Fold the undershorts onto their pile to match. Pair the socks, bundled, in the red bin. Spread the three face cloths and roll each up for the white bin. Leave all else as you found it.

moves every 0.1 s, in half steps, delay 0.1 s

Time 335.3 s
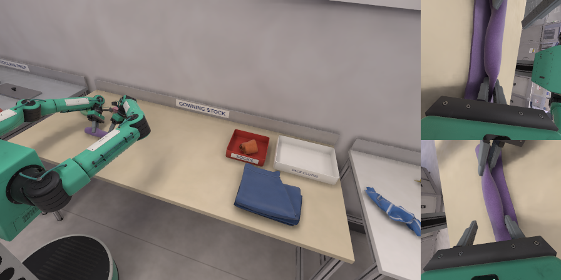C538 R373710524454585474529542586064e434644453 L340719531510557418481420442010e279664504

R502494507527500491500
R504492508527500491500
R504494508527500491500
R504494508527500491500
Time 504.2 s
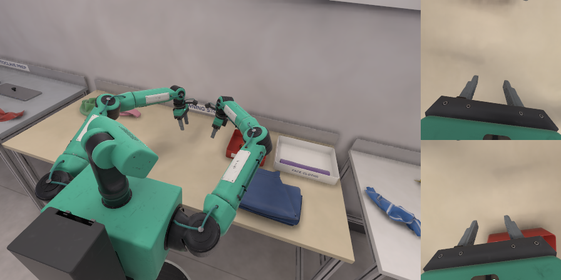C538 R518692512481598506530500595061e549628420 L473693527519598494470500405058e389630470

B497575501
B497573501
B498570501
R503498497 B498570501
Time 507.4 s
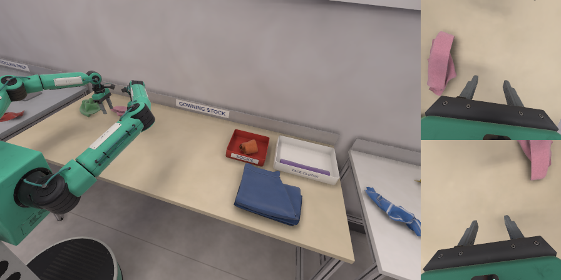C538 R405691540480598506530500596061e441627447 L357692557519598496482500402058e277629497

R511484464506500502500 L456486509500444500497
R511486466505498504500 L457488512500442500500
R509488465505498504500 L457492512500442500497
R509488465 L459492513500444500500e479480492
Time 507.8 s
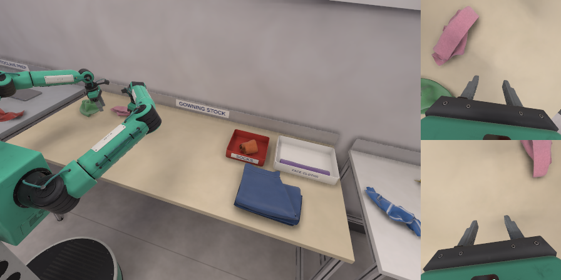C538 R407688533478597510529496596061e449624440 L348689560520598504524500403054e268624496

R508486460504500501500 L457494512500444500500e484478492
R508488460506500502500 L459494513500444500500
R508488460505500504500 L459494513500444500497
R508488460505498504500 L460496511500444500500
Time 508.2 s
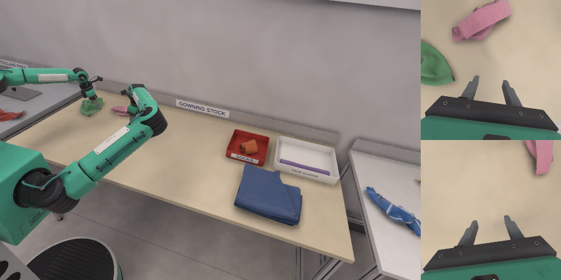C538 R409686525477596514529493595061e457622432 L339688563516598512562499421051e262618494

R508490460 L460496511500444500500e485500499
R507492458504500501500 L460498511500444500500e487506501
R505492457506500502497 L459500513498442499500e487508500
R507492458506500502500 L462500511498444493500
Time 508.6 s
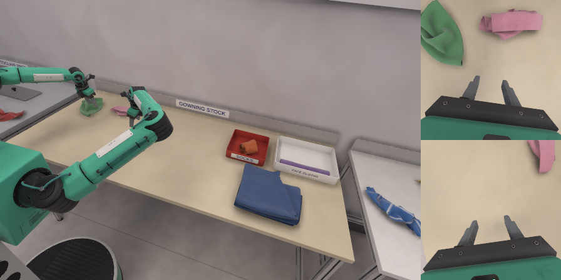C538 R411685517475595517529490595060e463621424 L330688566510598517588499453051e258617492

R508492456503500503500e524498464 L465502513497446486497
R506492455503498503500e522498463 L467506515498446482500e471518502
R504494455505498504495e525502462 L467510515498446482500e468528505
R505494453 L467516515498446482500
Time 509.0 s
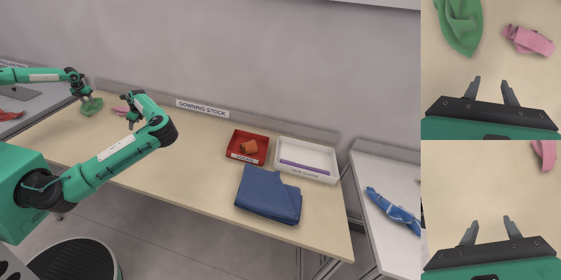C538 R412683507472594521528487595053e471620413 L322690570513597521599487497048e250619492

R505492453504500501500 L468520518498446482500
R504494450506500502500 L469522520498446482500
R504494450506500502496 L471524521498446482496
R504494450503498503500 L471528521498446482500e485524505
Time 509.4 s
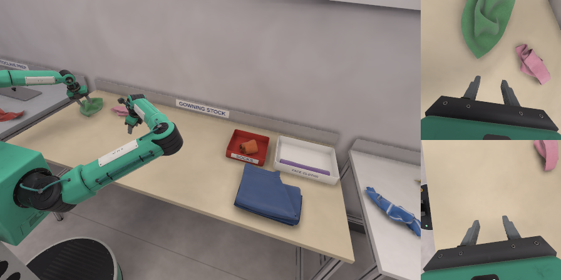C538 R413682498471593524528484595049e475621405 L316694574517596524592476532046e246621492

R504494448503498503500 L471532521498446482500e485532507
R502496448506500502500 L470536523498446482500e487532506
R501496445506500502496 L472536524498446482500e491534507
R501496445503498503500 L472538524498446482500
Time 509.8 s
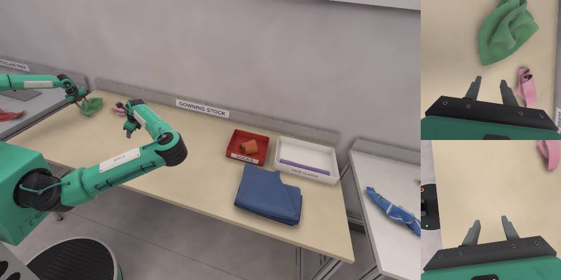C538 R414682487470591527528481594045e480623394 L310702579518594530568466565044e242626492

R502496449503498503500 L475536523497450484497e495532507
R501498468 L482522513498468489500
R500500487
L498498499
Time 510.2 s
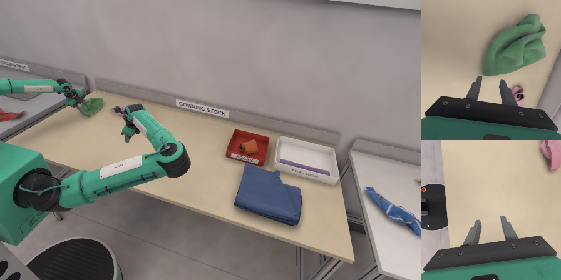C538 R415681479468590529528480594045e483626385 L306708583518592534543462582041e240631493

hold
R499498497
hold
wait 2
L499516502499500502500
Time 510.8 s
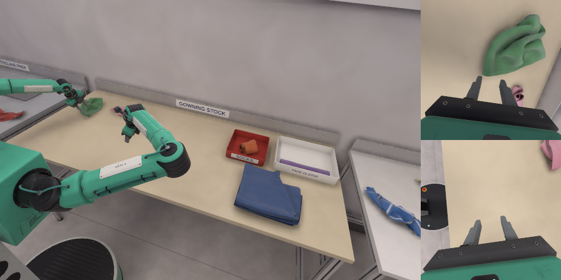C538 R414682479468590528528480594045e483626385 L306708583518592534543462582041e240631493

L499532504
L498540506497500501500
L498536506496500500500
L499530504497500503500
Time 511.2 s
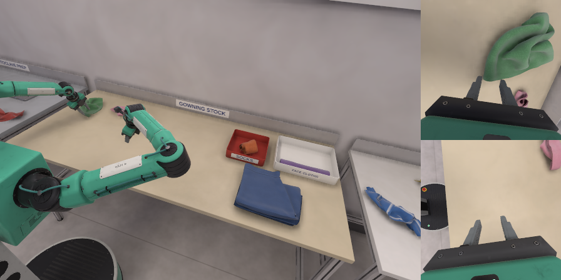C538 R415682479468590528528480594045e483626385 L306715584517593532543464582041e242635495

L497524501497500503500
L498516499497500501500
L500512500497500501495
L500508500
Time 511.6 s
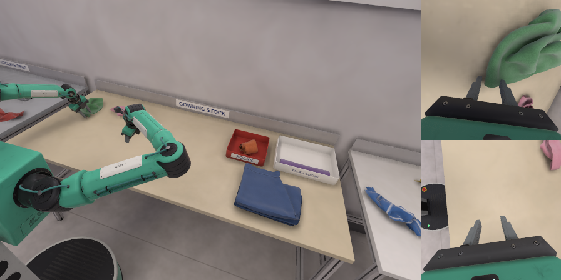C538 R415682479468590528528480594045e483626385 L306720585516594530544466583040e244638496

L500502500500500500494
L498498499503500499500
L498498499503500499494
L498500499503500499500
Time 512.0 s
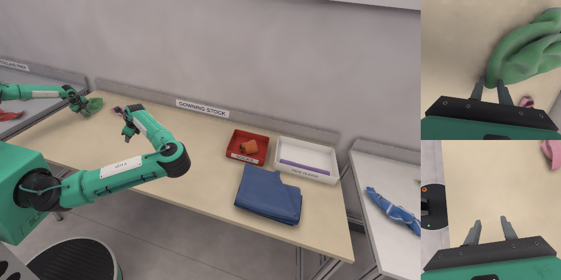C538 R415682479468590528528480594045e483626385 L306721585516594530544466583024e245639496

L500500500503500499494
hold
L499500497503500499493
hold
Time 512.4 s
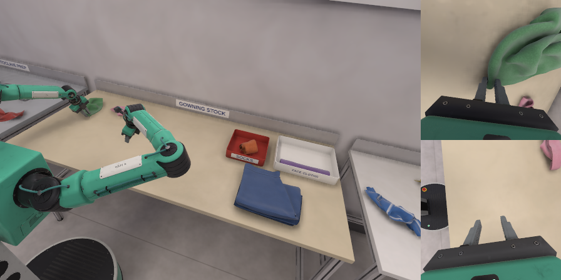C538 R415682479468590528528480594045e483626385 L306721585516594531544465583012e245639496

L498500495503500499496
hold
L499498497503500499500
hold
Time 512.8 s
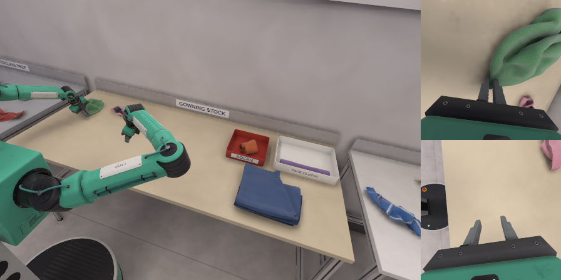C538 R415681479468590528528480594045e483626385 L306721585517593533544463582009e244639496

L499498497501500498497
hold
hold
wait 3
L498482495497500501500
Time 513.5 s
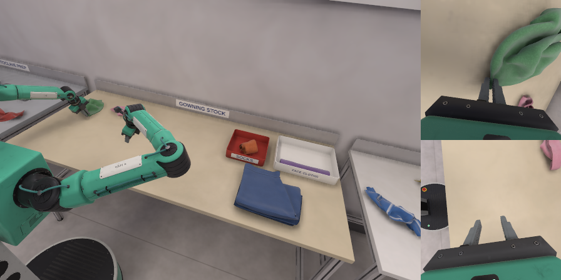C538 R415682479468590528528480594045e483626385 L306721585518593533543462582008e243639496

L498464493494500504500
L501454492494500504500
L502456490494500504500
L501456492495500502500
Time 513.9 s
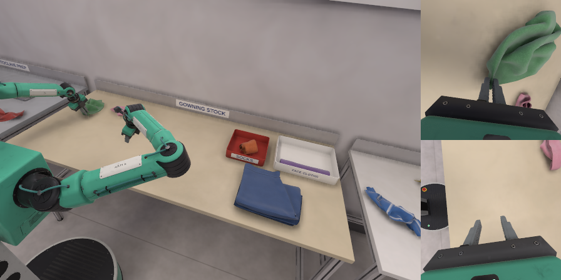C538 R414682479468590528528480594045e483626385 L306716584516594530544466583008e243636495

L501458492493500502500
L500472494
hold
hold
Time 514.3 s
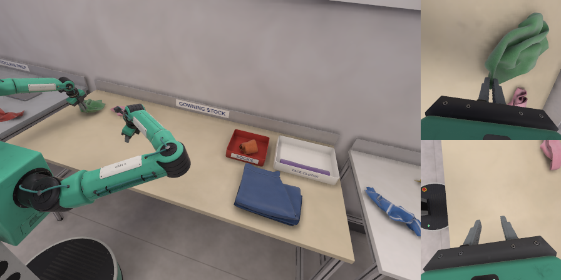C538 R415681479468590528528480594045e483626385 L306708583514595526544470584008e244633495

hold
hold
hold
L495456492502516505500
L493414485505532510500
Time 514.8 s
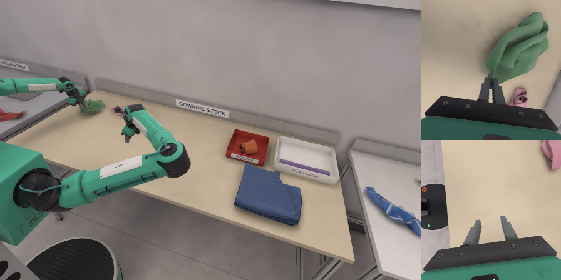C538 R415682479468590528528480594045e483626385 L306708583514596526545470584008e244633495

L491394479507538511500
L491402478507536511500
L491408479507536511500e493460485
L493410478506538513500
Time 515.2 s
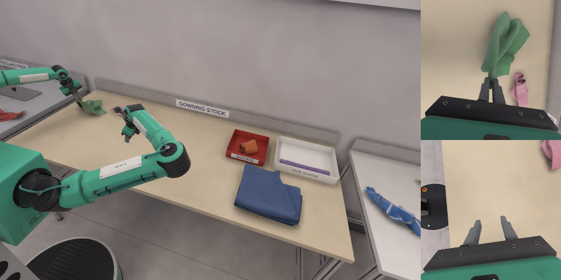C538 R414681479468590528528480594045e483626385 L305687579513595527569472567006e240625491

L494416476506538513500
L495418475505538510500
L495422475502542511500
L498424471501548513500
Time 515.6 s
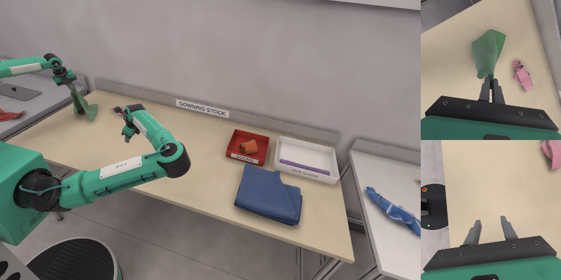C538 R415681479468590528528480594045e483627385 L304669574513596527587476543006e237617487

L505426468501552513500
L511424466500552513500
L516426463499552515490
L519430460499552515500
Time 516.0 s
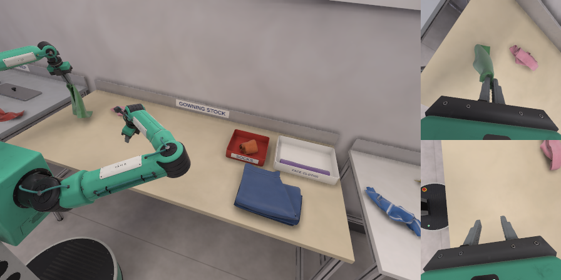C538 R414681479468590528528480594045e483627385 L305653568513597522599485508005e237612485

L522434459500552513500e525470495
L523436460500552513500
L524442458501552513500
L525448456501552515500
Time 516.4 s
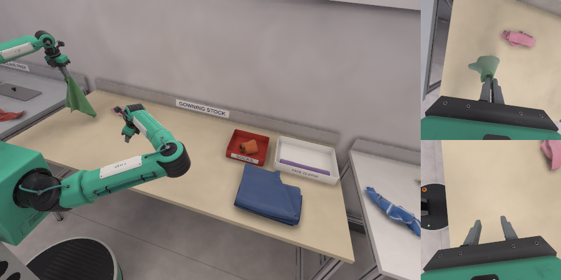C538 R414681479468590528528480594045e483626385 L310639560510598517595495470004e242605483

L522456457499552515500
L525464456500552513500
L523470455498552510500
L523472455497554508500
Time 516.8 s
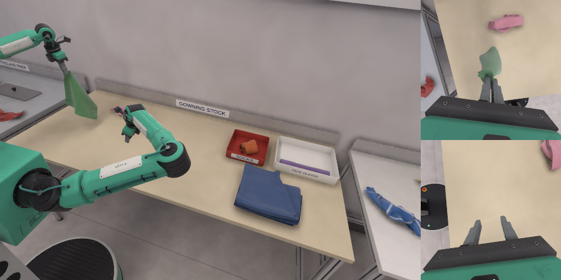C538 R415682479468590528528480594045e483626385 L316631551506599514577504436004e246601482

L524476453496554505500
L524478451495552507500
L526478452495552507500e520490497
L527480450495552507500
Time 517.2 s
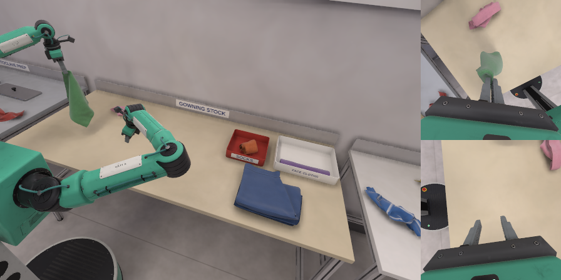C538 R415682479468590528528480594045e483626385 L321626541506599508546505412004e248600482

L528482447496552505500
L528482447496552505500
L530486447495552507500
L531488445495554507500
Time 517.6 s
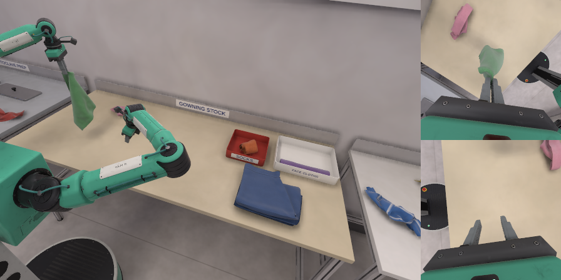C538 R415681479468590528528480594045e483626385 L328622531504600504509503401004e251598481

L532492443496554505500e523480489
L530494449498548506500e522476487
L517496466499530504500e517486494
hold
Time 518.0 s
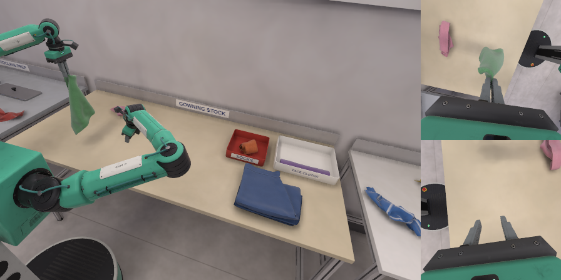C538 R415681479468590528528480594045e483626385 L335621520500600501473501404004e255594479

L496500499
hold
L496498499500502500500
hold
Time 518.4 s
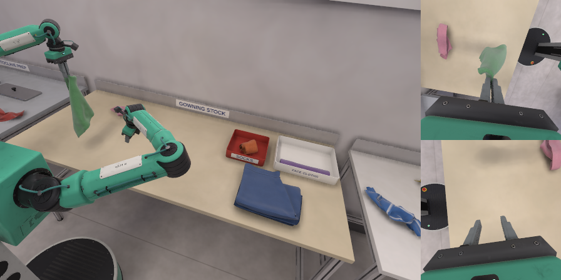C538 R415682479468590528528480594045e483626385 L335621520500600500472500404004e256594479

hold
hold
hold
L497498497
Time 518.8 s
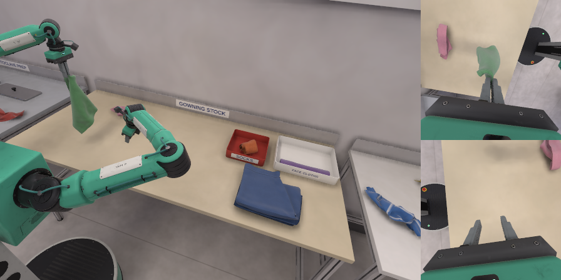C538 R415682479468590528528480594045e483626385 L335621520500600500471500404004e256594479

hold
hold
hold
hold
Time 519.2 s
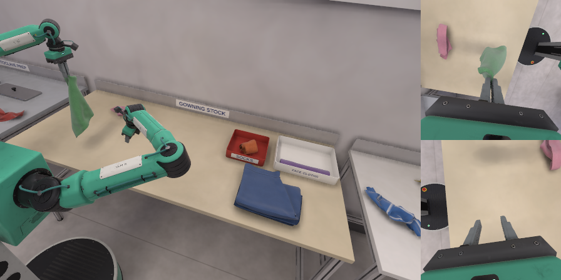C538 R415682479468590528528480594045e483626385 L335621519500600500471500404004e256594479

hold
hold
hold
hold
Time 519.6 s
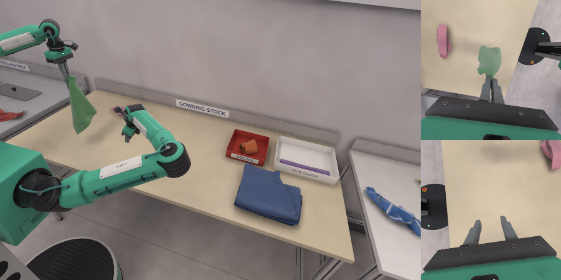C538 R415682479468590528528480594045e483626385 L335621519500600500471500404004e256594479

hold
hold
hold
hold
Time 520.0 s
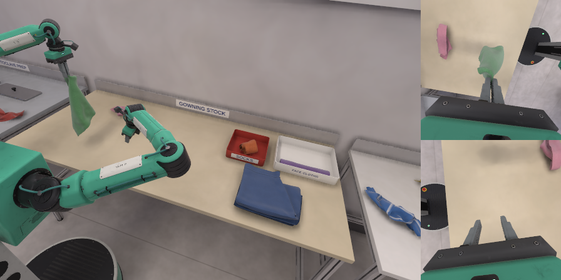C538 R415682479468590528528480594045e483626385 L335621519500600500471500404004e256594479

hold
hold
hold
hold
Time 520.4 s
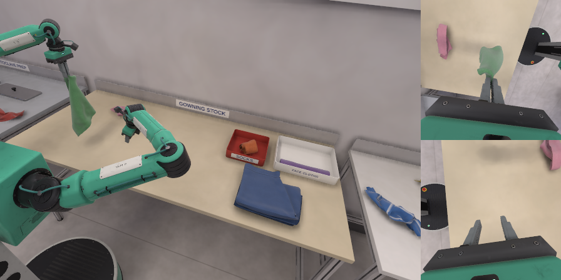C538 R415682479468590528528480594045e483626385 L335621519500600500471500404004e256594479

hold
hold
hold
hold
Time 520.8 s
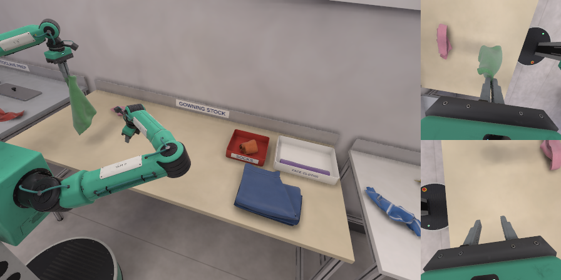C538 R415682479468590528528480594045e483626385 L335621519500600500471500404004e256594479

hold
hold
hold
hold
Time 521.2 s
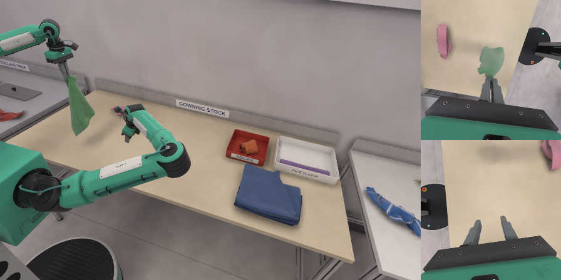C538 R415682479468590528528480594045e483626385 L335621519500600500471500404004e256594479

hold
hold
hold
hold
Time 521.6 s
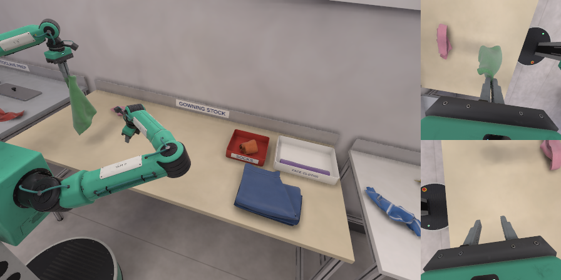C538 R415682479468590528528480594045e483626385 L335621519500600500471500404004e256594479

hold
hold
hold
hold
